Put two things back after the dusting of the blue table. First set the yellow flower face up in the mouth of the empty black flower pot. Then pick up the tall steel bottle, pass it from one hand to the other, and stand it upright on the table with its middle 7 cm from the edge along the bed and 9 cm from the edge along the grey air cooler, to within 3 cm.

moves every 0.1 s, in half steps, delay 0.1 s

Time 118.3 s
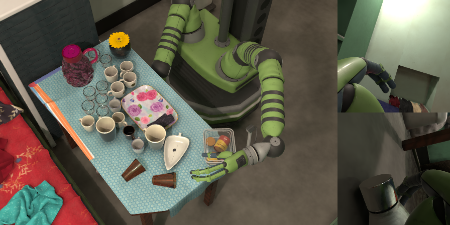C558 R435999483441575471533490406107t515480643i523602644m506602644e483897565 L519801387410542511534552578112t515523643i523395644m506395644e591797493

R500498500
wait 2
Rt500504500i500497500m500497500
Rt500506503i500491500m500491500
Rt500512501i500489500m500488500
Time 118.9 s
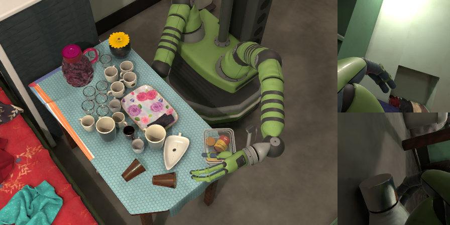C558 R435999483441575472533491406102t515482643i523600644m506600644e483897565 L519801387410542511534552578112t515523643i523395644m506395644e591797493

Ri500489500m500488500
Rt500504498i500488500m500488500
Rt500503499i500488500m500488500
Rt500502498i500488500m500488500
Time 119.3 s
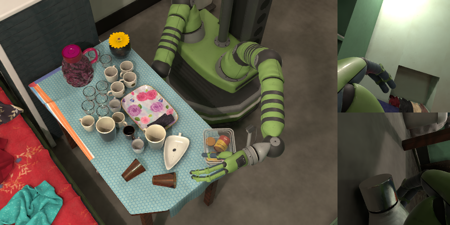C558 R435999483441575472533491406080t515488646i523584644m506584644e483897565 L519801387410542511534552578112t515523643i523395644m506395644e591797493

Rt500501499i500495500m500494500
Rt500508503i499495499m500497498
Rt501525506i499486497m500493497
Rt501539506i498478494m500488496
Rt501539505i498476493m500486496
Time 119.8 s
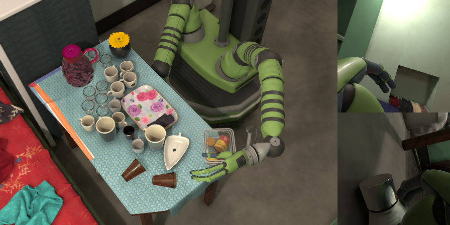C558 R435999483441575472533491406071t514493645i523579644m506580644e483897565 L519801387410542511534552578112t515523643i523395644m506395644e591797493

Rt502536504i498475493m500485496
Ri498474493
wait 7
R506496500
R517494498500498500500t504534503i497474493
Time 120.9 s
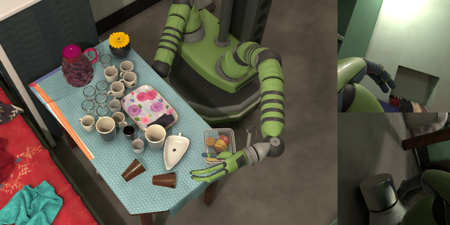C558 R435999483441575472533491406069t514495646i524579644m506580644e483897565 L519801387410542511534552578112t515523643i523395644m506395644e591797493

R532490498501498498500e533488486
R544486499503498497500e553480481
R552478499e568472477
R556470500e579470475
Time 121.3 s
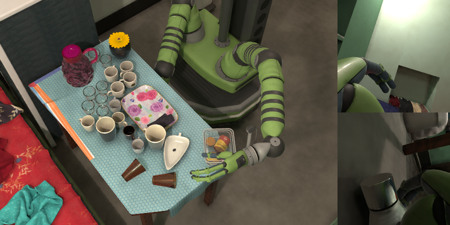C558 R443999482442577472534491406070t516495646i523580644m506580644e491894562 L519801387410542511534552578112t515523643i523395644m506395644e591797493

R554464500502500501500t501533504e587468477
R548458498e590470480
R540452498499502502500e585470485
R532452498e581474490
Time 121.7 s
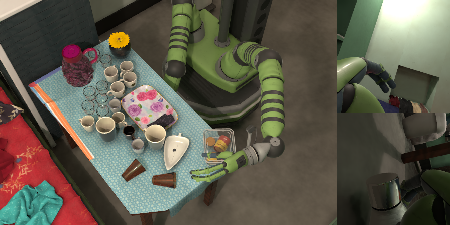C558 R451999482442577472534492406067t516498647i523580644m506580644e506888558 L519801387410542511534552578112t515523643i523395644m506395644e591797493

R526454496497502503500e570482494
R517464498e552486497
R511476499
R504488501499502502500
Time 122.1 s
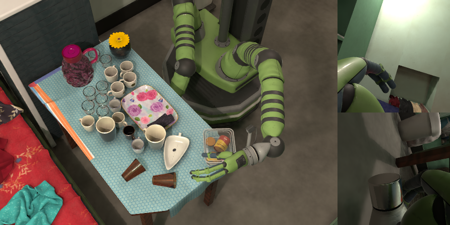C558 R455999482441576472534491406066t516498647i523579644m506579644e514885557 L519801387410542511534552578112t515523643i523395644m506395644e591797493

hold
hold
R500498500499500502500
Rt500530502
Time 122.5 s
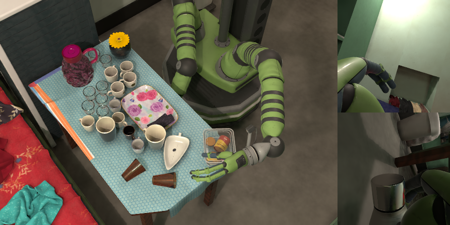C558 R455999482441576472533491406066t516498647i523579644m506579644e516884557 L519801387410542511534552578112t515523643i523395644m506395644e591797493

R502496499
R510492492498500499500
R530482481495504495500
R557468463489508487500
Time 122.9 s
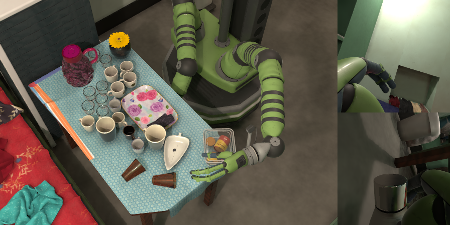C558 R456999481441576472533491406067t515496646i523579644m506579644e516884557 L519801387410542511534552578112t515523643i523395644m506395644e591797493

R585450444483514477500e518460494
R606434435477520469500e518444494
R615418431472524464500e520436495
R616410437467530462500e523434498
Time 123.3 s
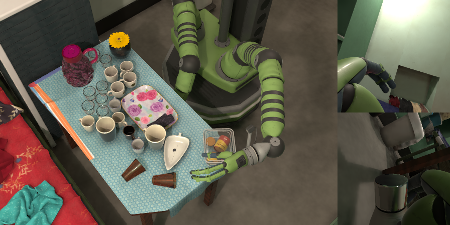C558 R471995471450581469521476405068t515496646i523579644m505579644e520878556 L519801387410542511534552578112t515523643i523395644m506395644e591797493

R611402447461534461500e523436500
R609396456455540459500t501530503e520438501
R606390468449544460500e522442504
R598392482446546463500e519452505
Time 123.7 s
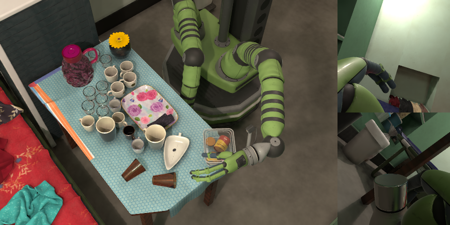C558 R492978460462582457492451413069t515496646i523579644m505579644e524866556 L519801387410542511534552578112t515523643i523395644m506395644e591797493

R587402500449546468500e519464505
R578412510451544475500e530480506
R569422520455542482500e531490506
R563432527460538487500
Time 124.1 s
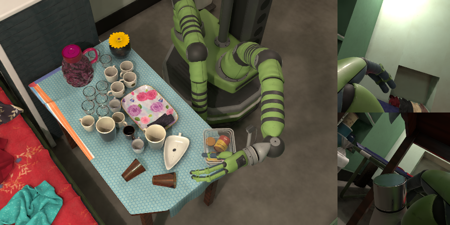C558 R508961459463573443459432439069t515495646i523579644m505579644e527858557 L519801387410542511534552578112t515523643i523395644m506395644e591797493

R556442529465534491500
R550452530470528494500
R540462529476522496500
R531472525482518497500
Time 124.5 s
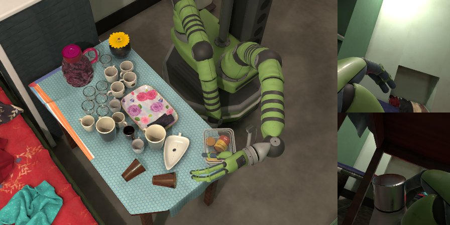C558 R517951463455563436445424464069t515495646i523579644m505579644e534857558 L519801387410542511534552578112t515523643i523395644m506395644e591797493

R519480515
R510490509494506500500
R503494503
hold
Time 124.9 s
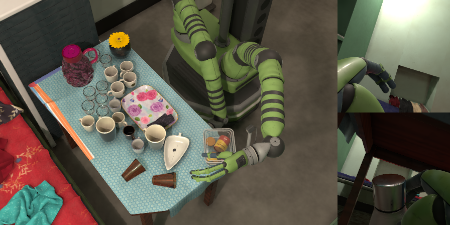C558 R520948466451559436442423473069t515495646i523579644m505579644e538858559 L519801387410542511534552578112t515523643i523395644m506395644e591797493

hold
hold
R502498501
R513502497501496496500e490502497
R537508491502486486500e490494497
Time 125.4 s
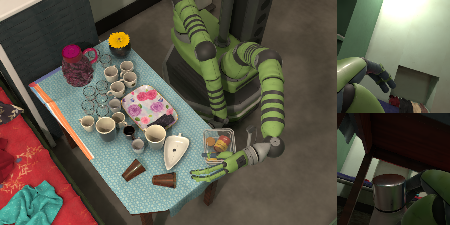C558 R521948466451559435442423473069t515495646i523579644m505579644e538858559 L519801387410542511534552578112t515523643i523395644m506395644e591797493

R572512486505474474500e482482497
R610512483506460462500e478470498
R644504486512448456500e467456500
R670484497518440449500e454440500
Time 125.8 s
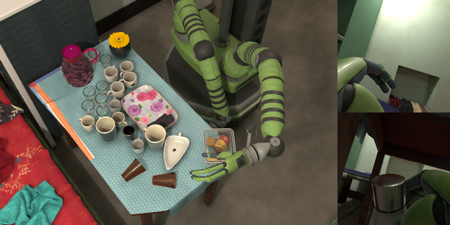C558 R536951463474567431436434460069t514495646i523579644m505579644e534854559 L519801387410542511534552578112t515523643i523395644m506395644e591797493

R686460510522436448500e439430503
R683440521525436451500e431430504
R667428532528440458500e432436507
R641424537525446467500e442442509
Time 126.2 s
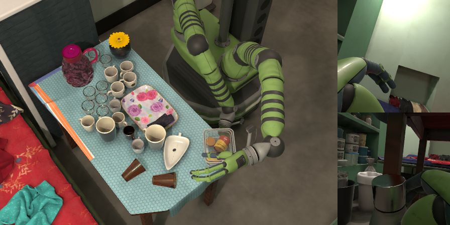C558 R566947464515576437439458433069t514495646i523579644m505579644e526845559 L519801387410542511534552578112t515523643i523395644m506395644e591797493

R614428538523454475500t503530504m501487496e456450511
R584440533517464482500
R557454525512476487500
R531472516506486493500
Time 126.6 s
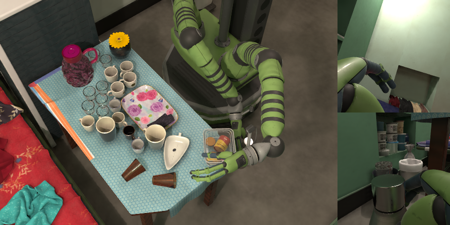C558 R589935471544579457455478413068t515496646i523579644m506579644e519836561 L519801387410542511534552578112t515523643i523395644m506395644e591797493

R513486507503494497500
hold
hold
hold
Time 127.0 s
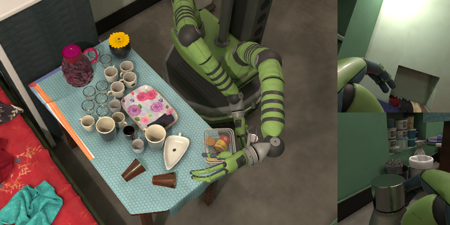C558 R593932473549579462460482410068t515496646i523579644m506579644e517834562 L519801387410542511534552578112t515523643i523395644m506395644e591797493

R499496502
R501492502 L499492502
R501484502e498490499 L499484502e499490498
R501476502e498480499 L499476504e501480498
R499468502e499472498 L501468504e501470498
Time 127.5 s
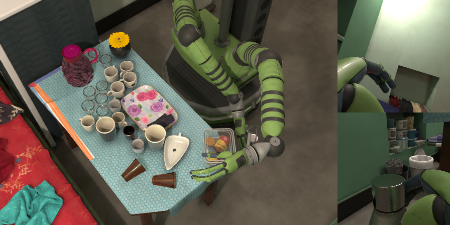C558 R594931473549579462460482410068t515497646i523579644m506579644e517833562 L519800387410542511534552578112t515523643i523395644m506395644e591797493

R499462502e500464500 L501462502e501466498
R499454502e500456500 L501454502e499460498
R500446500e502450501 L499446502e499456498
R500440500e501446502 L499440504e499452498
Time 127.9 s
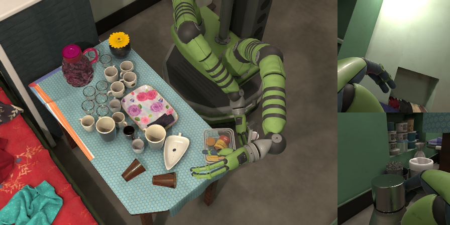C558 R594923473549579462460482410068t515497646i523579644m506579644e517825562 L519793387410542511534552578112t515523643i523395644m506395644e591788493

R500436500e501442502 L499436504e499452498
R499438502e499444502 L501438504e499452498
R499444502e500448500 L501444502e499454496
R499448502t503528503m500487497e500452500 L501448502e499454496
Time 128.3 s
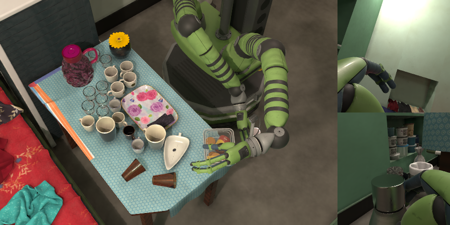C558 R594914473549579462460482410068t515497646i523579644m506579644e517817562 L519784387410542511534552578112t515523643i523395644m506395644e591782493

R499448502e500452500 L499448502e499454496
R499448502e500450500 L499446502e501452498
R499446502e502450501 L499446504e501450498
R499446502e502448501 L501444504e501452498
